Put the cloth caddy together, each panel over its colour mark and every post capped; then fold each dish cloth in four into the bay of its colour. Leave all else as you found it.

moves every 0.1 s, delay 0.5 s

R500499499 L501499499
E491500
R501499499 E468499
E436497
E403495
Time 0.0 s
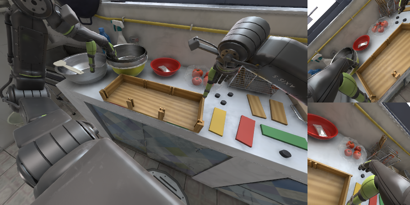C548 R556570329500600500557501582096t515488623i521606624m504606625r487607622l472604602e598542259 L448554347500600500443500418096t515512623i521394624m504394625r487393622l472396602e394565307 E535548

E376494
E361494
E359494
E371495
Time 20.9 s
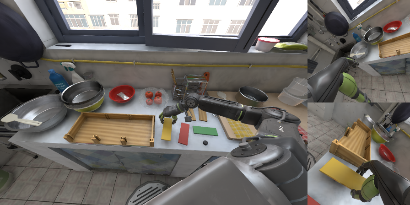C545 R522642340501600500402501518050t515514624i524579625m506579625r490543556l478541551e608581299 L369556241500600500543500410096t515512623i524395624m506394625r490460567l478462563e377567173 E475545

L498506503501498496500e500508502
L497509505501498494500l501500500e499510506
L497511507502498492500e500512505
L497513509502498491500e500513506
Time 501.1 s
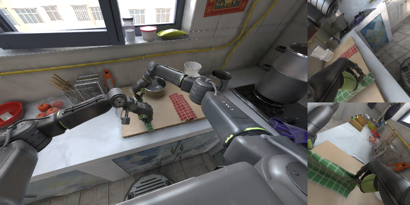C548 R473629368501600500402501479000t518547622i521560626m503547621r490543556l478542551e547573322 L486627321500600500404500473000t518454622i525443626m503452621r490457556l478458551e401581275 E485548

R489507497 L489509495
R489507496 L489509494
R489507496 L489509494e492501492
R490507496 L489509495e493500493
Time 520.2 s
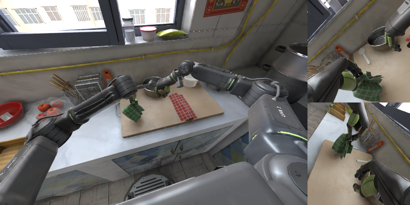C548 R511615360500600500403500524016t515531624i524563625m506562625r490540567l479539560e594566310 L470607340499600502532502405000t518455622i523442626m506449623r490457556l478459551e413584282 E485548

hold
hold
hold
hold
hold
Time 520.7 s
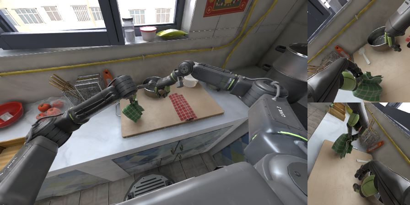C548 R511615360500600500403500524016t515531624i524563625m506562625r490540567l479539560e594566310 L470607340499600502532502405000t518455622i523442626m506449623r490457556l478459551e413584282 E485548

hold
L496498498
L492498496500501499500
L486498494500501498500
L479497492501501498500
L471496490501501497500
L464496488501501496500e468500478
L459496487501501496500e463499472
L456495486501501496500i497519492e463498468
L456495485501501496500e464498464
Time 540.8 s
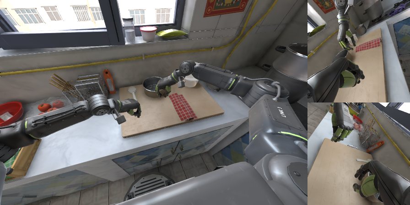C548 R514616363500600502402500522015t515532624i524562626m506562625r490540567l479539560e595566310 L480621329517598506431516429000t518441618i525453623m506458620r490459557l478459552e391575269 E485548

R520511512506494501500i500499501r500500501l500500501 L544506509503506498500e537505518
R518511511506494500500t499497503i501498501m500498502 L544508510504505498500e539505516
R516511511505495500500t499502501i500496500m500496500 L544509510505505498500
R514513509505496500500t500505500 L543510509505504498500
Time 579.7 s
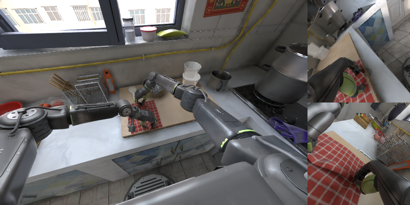C548 R476644369500600499403499474000t516545622i522557625m506553623r490543556l478541551e540580319 L492644324501600501404502473032t515477624i524430625m506430625r490459561l478460555e406571283 E485548

L500502498500500501500t499500500
L500502498499500503500i500499500r500500501l500500501
L500501498499500504500m500499500r500500502
L500500498498501507500t500499500i500498500l500500501
L500500499497501509500r500501501l500500501
L501500499497500509500
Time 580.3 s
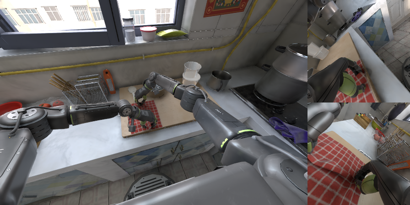C548 R476644369499600499403499474000t516545622i522557625m506553623r490543556l478541551e540580319 L492644324501600501404501473030t515477624i524432625m506431625r490459564l479461558e407570283 E485548

L501500499498500508500
L503500500499500505500i500499501
L505501500500500503500
L507500500i501497501
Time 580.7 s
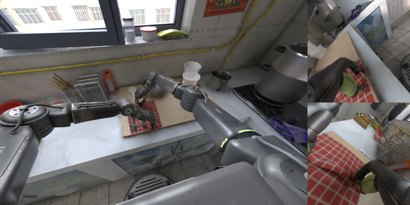C548 R476644369500600499403499474000t516545622i522557625m506553623r490543556l478541551e540580319 L492644324494600498404493473031t515477624i523431625m506430625r490459566l479461559e410568286 E485548

L508500501
L508500502i501495501
L508501502
L509501501i500495501
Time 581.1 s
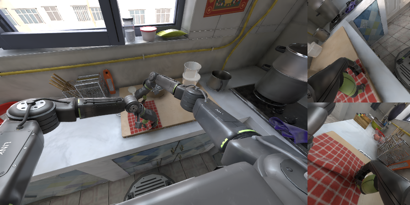C548 R476644369499600499403499474000t516545622i522557625m506553623r490543556l478541551e540580319 L492643324485599496405485473030t515476624i523432625m506431625r490460566l479461560e415566288 E485548

L508501501
L505502501
L503502500i501494501
hold
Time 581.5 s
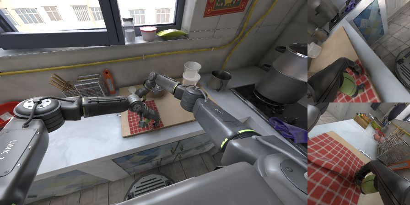C548 R476644369499600499403499474000t516545622i522557625m506553623r490543556l478541551e540580319 L496643325484599496405484473030t515476624i524432625m506430625r490460566l479461560e418566289 E485548

hold
L499500498500500498500i501493501e497500499
L498498498501500496500
L496497498502500494500i500494500
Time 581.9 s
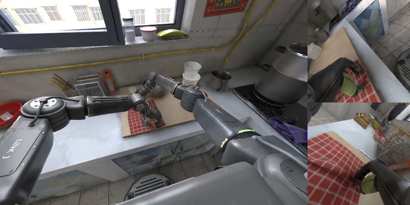C548 R476644369500600499403499474000t516545622i522557625m506553623r490543556l478541551e540580319 L498643326484599496405484474030t515476624i523432625m506430625r490460566l479461560e420567290 E485548

L495496497502500493500i500497500
R500501498501500500500 L494495497502500494500i499503500
L494496497502500495500t500504500i500501500m500496500
L494498497501500497500i500501499
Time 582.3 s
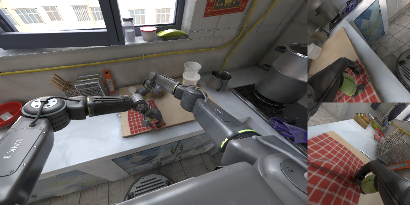C548 R476644369499600499403499474000t516545622i522557625m506553623r490543556l478541551e540580319 L498643326487599496405486473031t515476624i524429626m506430625r490460566l479461560e419566289 E485548

L493500497500500498500t500505500i500498499m500495500
L493500496500500498500i500498500
L493500496501500498500t500505500i500495500m500495500
L492499497501500498500
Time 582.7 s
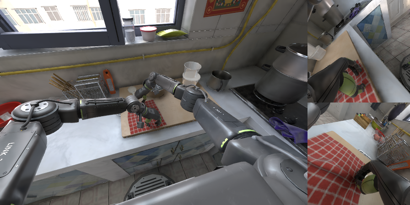C548 R476644369499600500403499474000t516545622i522557625m506553623r490543556l478541551e541581319 L497641325496600499404496473033t515477624i524427626m506429625r490460566l479461560e412568286 E485548

L492500498
L495501498500500499500
L497503498500500499500
L498504498
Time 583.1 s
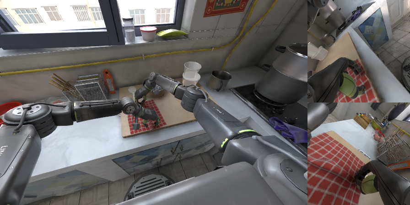C548 R476644369499600500403499474000t516545622i522557625m506553623r490543556l478541551e541581319 L494642324499600500404499473041t515481624i524425625m506425625r490460566l479461560e408569284 E485548

L499505499
L500504500
L501502499
L500502499
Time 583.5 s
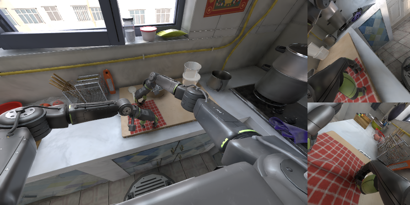C548 R476644369499600500403499474000t516545622i522557625m506553623r490543556l478541551e541581319 L491643324501600501404501473048t514485624i524421625m506421625r490460566l479461560e406570283 E485548

hold
hold
hold
hold
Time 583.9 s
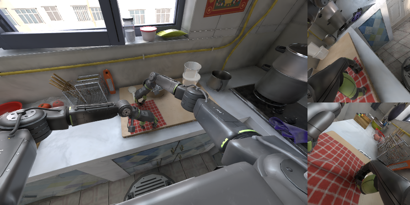C548 R476644369499600500403499474000t516545622i522557625m506553623r490543556l478541551e541581319 L491644324501600500404501473049t515485624i524421625m506421625r490460566l479461560e406571283 E485548

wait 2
Lt501500500
Lt501499501
L499502499500500499500
L499503498500500498500t500496500i500501500m500501500
L498503498t500489499i499505500m500505499r500499498l500500498
L498503498t501481496i499509499m500509498r500500497l501500497
L498503498t500496500i500502500m500501500r500500501l501500500
L498502498t501489498i500506499m500506499r499500500l500499500
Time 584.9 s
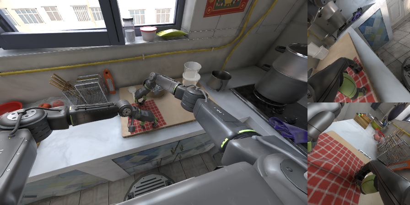C548 R476644369499600500403499474000t516545622i522557625m506553623r490543556l478541551e541581319 L491644324501600500404501473049t515485625i524421625m506421625r490460566l479461560e406571283 E485548

L498501497t501484496i499510498m499509498r500500497l500499498
L498502497t501485496r500500497
L498501498501500499500t501493498i500506499m500506499r500500497
L497500498t499516505i501494503m501495503r500500502l500501503
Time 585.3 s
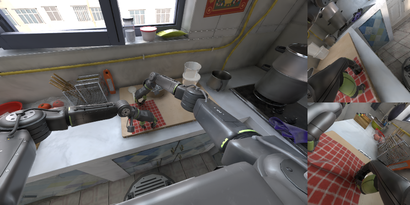C548 R476644369499600500403499474000t516545622i522557625m506553623r490543556l478541551e541581319 L490644324503600501404503473031t515473623i523427625m506427624r490460565l479461558e405572282 E485548

Li502491503l500501504
L498500498t499513503i502493503m500496502l500501503e499497500
L497502498t499509502r500500502
L497503499t500501501i500502500
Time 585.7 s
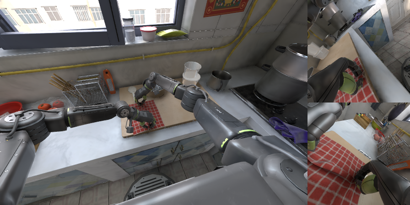C548 R476644369499600500403499474000t516545622i522557625m506553623r490543556l478541551e541581319 L490645323504600501404504473008t516460620i523437623m506437622r490460562l479460556e404573281 E485548

L497503498t500494499i499505498m500503499r500499500l500499499
L496503498500500500500t501487497i498508498m500506498r500499498l501499498
L497503498500500499500t502480494i498511497m500509497r500500497l501499497
L498502498t503475489i498513496m499512495r500500497
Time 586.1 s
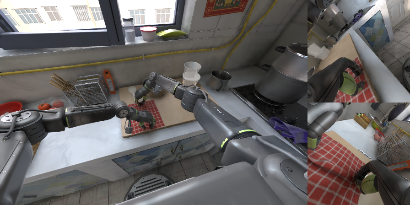C548 R476645369499600500403499474000t516545622i522557625m506553623r490543556l478541551e541581319 L489644323504600502404504473026t515471624i525429626m506431625r490460565l478461559e403571281 E485548

L498501498t502479490i499512496m499511496r500500497l500500498
L498500498500500499500t502482491i499512496m499510496r500500497l500500498
L498500498m500509497r500500497l500500498
L498500498t502481491i498513496m500510496l500499498
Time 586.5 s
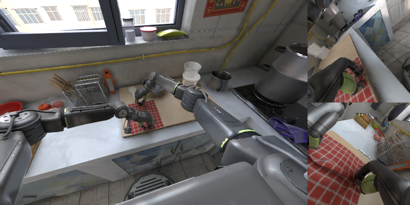C548 R476645369499600500403499474000t516545622i522557625m506553623r490543556l478541551e541581319 L488644323504600502404505473007t516459621i523437624m506437623r490459563l479460557e402572280 E485548

L498500498i498514496r500499497l500499498
L497501498500500499500t502480490m500511496l500499498
Lt503479489i498516495m500512495l500499498
L497501498501500499500r499499499
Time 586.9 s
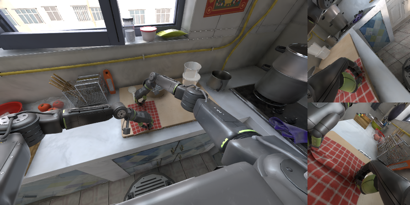C548 R476645369499600500403499474000t516545622i522557625m506553623r490543556l478541551e541581319 L487645323506600502404506473000t516454620i523438624m505441622r490460560l479460555e401573279 E485548

L497501498501500499500i498517494
L497501499500500499500t502478488r499499499
L497501499500500498500m498512494r500499499
hold
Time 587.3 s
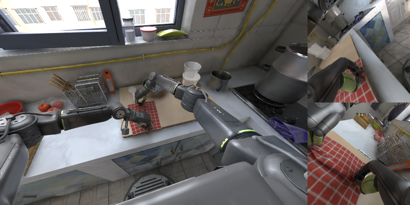C548 R476645369499600500403499474000t516545622i522557625m506553623r490543556l478541551e541581319 L487644322507600502404507473000t517454620i523438625m507442623r490459557l478459552e400573278 E485548

hold
L499501499
hold
hold
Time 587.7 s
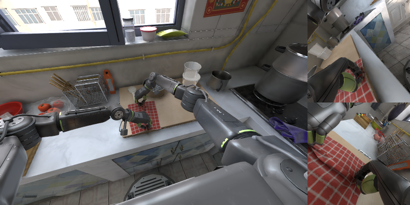C548 R476645369499600500403499474000t516545622i522557625m506553623r490543556l478541551e541581319 L486644322510599503404510473000t517455620i523439625m507442623r490458556l478458551e399574277 E485548

hold
L499501499
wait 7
R500499499 L500500499
R500498499 L501498499
R500495498 L501496499
R500491498 L502493500t503477488
R502489499 L503489500
R503487499 L505487500
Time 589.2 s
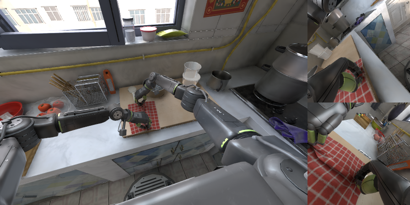C548 R476644369499600500403499474000t516545622i522557625m506553623r490543556l478541551e541580319 L485644322510599503404511473000t516455620i523439625m506442623r490457556l478458551e398575276 E485548

R505484499 L507485501
R507482500 L509484501500500501500
R509480501 L510482501500500502500
R510479501e509488504 L512480502499500503500e510483511
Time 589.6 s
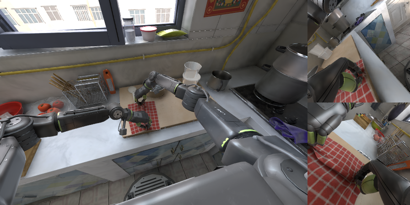C548 R477642369499600500403499474000t516545622i522557625m506553623r490543556l478541551e543580319 L486642322510599503404510473000t516454621i523439625m506442623r490457556l478458551e398573276 E485548

R511479501 L514479502m500513494
R511479501 L513480502500500502500
R510479501 L512480502500500503500i498517494
R510478501500500499500 L512480502
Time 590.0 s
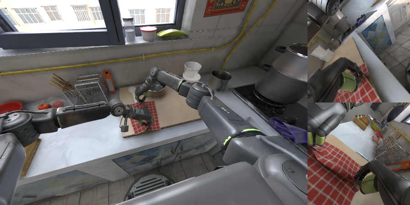C548 R479635370499600500403499474000t516545622i522557625m506553623r490543556l478541551e548577321 L489636323509600503404509473000t516454621i523439625m506442623r490457556l478458551e400569279 E485548

R510479501 L512480502499500502500t502476488i498518494
R510480501 L512481502499500502500i498518493
R510481500 L512482502499500502500
R508482500 L511483501500500502500t502475487m498513494
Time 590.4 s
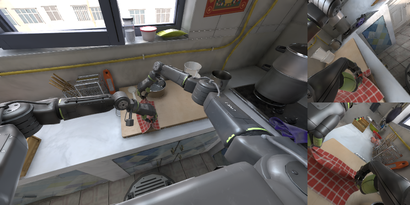C548 R484625371499600500403500474000t516545622i522557625m506553623r490543556l478541551e553572322 L495626324504600502404505473000t517455621i523439625m507443624r490457556l478458551e405562283 E485548

R506485500 L507486500500500502500i497518493e508489505
R503490499 L504491499m499514493e506491502
R501495498 L502496499e502498501
Le502502501
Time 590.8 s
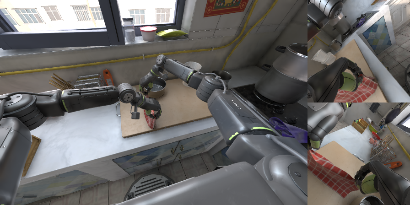C549 R488618372500600500403500474000t516545622i522557625m506553623r490543556l478541551e556569322 L500619326502600500404502473000t517454621i523439625m507443624r490457556l478458551e410558286 E485548

Lt503475486i498519492
hold
hold
Li497518493
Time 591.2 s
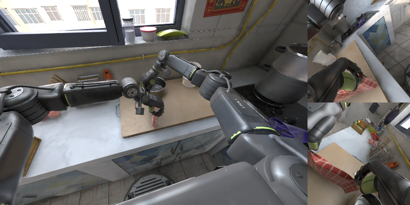C548 R490614372500600500403500474000t516545622i522557625m506553623r490543556l478541551e558567323 L502616326500600500404500473000t516454622i523439626m505443624r490457556l478458551e412554287 E485548

hold
R499499498
hold
hold
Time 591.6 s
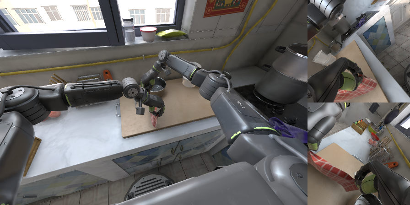C549 R490615372500600500403500474000t516545622i522557625m506553623r490543556l478541551e558567323 L502616326500600500404500473000t516454621i524440625m505443624r490457556l478458551e412555287 E485548

hold
hold
hold
hold
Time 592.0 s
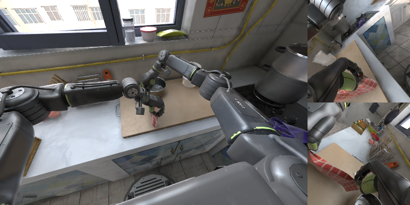C549 R490615372500600500403500474000t516545622i522557625m506553623r490543556l478541551e558567323 L502616326500600500404500473000t516454622i524440625m505443624r490457556l478458551e412555287 E485548

hold
hold
hold
R499501499 L499500498
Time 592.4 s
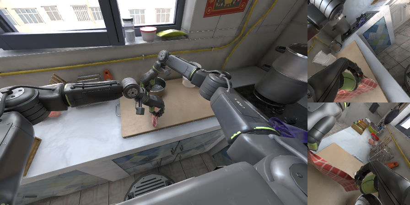C549 R490615372500600500403500474000t516545622i522557625m506553623r490543556l478541551e558567323 L502616326500600500404500473000t516454622i524440625m505443624r490457556l478458551e412555287 E485548

R498503499500500499500 L498503498501500499500
R497507498501500498500 L496507498501500497500
R495510497501500497500 L494509498501500496500
R493512496501500497500 L493511497501500496500
R490511496501500497500 L492511497501500496500
R489510496501500497500 L490511496501500496500
R489509496501500497500 L489510495501500495500
R489509496501500498500 L488509495502500495500
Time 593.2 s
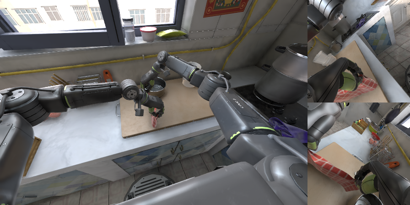C549 R489618372503600501403503474000t516545622i522557625m506553623r490543556l478541551e556568323 L501619326503600501404504473000t516454622i524440625m505443624r490457556l478458551e410558286 E485548

R488509496501500498500 L488508496502500496500
R488509495501500497500 L489508497501500496500
R487509494501500497500 L488509496501500495500
R488509494501500497500 L488509496501500495500
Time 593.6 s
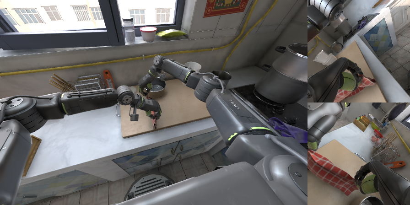C549 R485623371507600502404507474000t516545622i522557625m506553623r490543556l478541551e552570322 L497624325510599502404510473000t516454622i524440625m505443624r490457556l478458551e405563283 E485548

R488509495501500497500 L488508495501500495500e488510489
R488508496501500497500e483499499 L489508495502500495500e489511488
R488508496502500497500 L489508495502500495500
R488507496502500497500 L488508496501500495500
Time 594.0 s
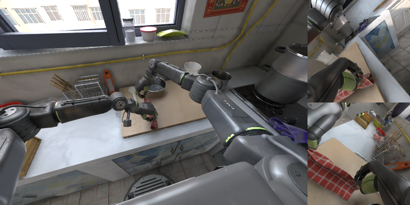C548 R480627370511599503404511474000t516545622i522557625m506553623r490543556l478541551e546571322 L493628324516599504405516474000t516454621i524440625m505443624r490457556l478458551e399569278 E485548

R488509496501500497500 L487509496501500496500
R488509496501500497500 L487509495501500496500
R488509495501500496500 L488508495501500495500
R488508495501500496500 L488508495502500494500
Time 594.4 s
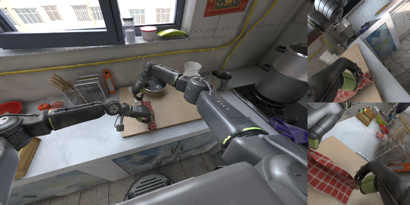C548 R474631368516599504405516474000t516545622i522557625m506553623r490543556l478541551e540570322 L488631322524597507407525474000t516454621i524440625m505443624r490457556l478458551e394573272 E485548

R487508494501500496500 L487508496502499494500
R487508494502500495500 L487507496502499493500
R487507495502500495500 L487507496502500492500
R489506496502500495500 L488507496502500492500
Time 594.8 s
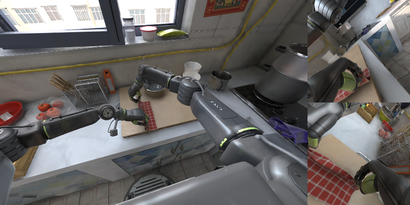C548 R470635367520598506406521475000t516545622i522557625m506553623r490543556l478541551e532571320 L483635321530595508408531475000t516454621i524440626m505443624r490457556l478458551e390580265 E485548

R493504494501500496500e454496476 L490506496502500493500
R497501494501500498500e470497483 L495503497
Re490500494
L502499500500500500500
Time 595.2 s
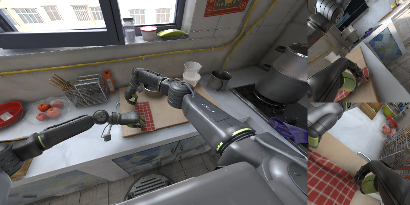C548 R464639366528596507407529475000t516545622i522557625m506553623r490543556l478541551e520572315 L477639319540591511413542475000t516454621i524440626m505443624r490457556l478458551e387589256 E485548

R504499499
L501499499
hold
hold
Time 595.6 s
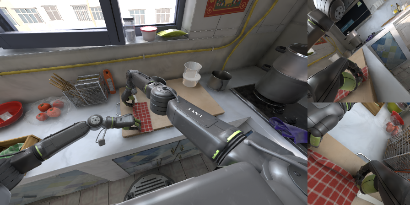C548 R461641365531595509409532475000t516545622i522557625m506553623r490543556l478541551e507571308 L475641319546588513416548476000t516454621i524440626m505443624r490457556l478458551e387594252 E485548

hold
R503498498
R504498498 L502499500
hold
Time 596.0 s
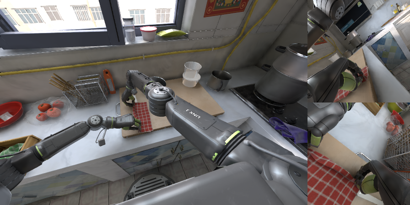C548 R461641365531595509409532476000t516545622i522557625m506553623r490543556l478541551e506571308 L475641318546588513416548476000t516454621i524440626m505443624r490457556l478458551e387594251 E485548

hold
Ri498484493m500488493
R503498499t503521490i499487495m500490495r500500501l500500501e517503511 Lt502480490i497516494m500512495r500500501l500500501
Rt500507497i500494498m499497498r500500503e534503520 Lt500494497i499509497m501506498r500500503l501501504
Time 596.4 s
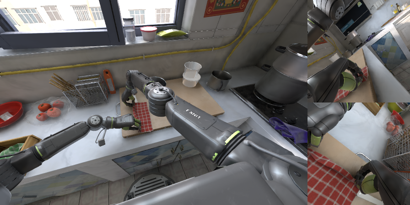C548 R462641365531595509409532476000t516545622i522557625m506553623r490543556l478541551e506571307 L475641318546588513416548476000t516454621i524440626m505443624r490457556l478458551e387594251 E485548

R505498497t498493502i500501500m498504501r500498508l501498504 Lt499507502i500503499m501500500r500502508l501502506
Rt498489502i500503500m499506501r500499505l501498507 Lt499511503i500501500m501498501r500502505l501502507
Rt498488503i500503501m500506502 Lt498511503i500501500r500501503l500501504
Ri500503501m500504501r500500502 Lt499509502i500498501m500496501r500500502
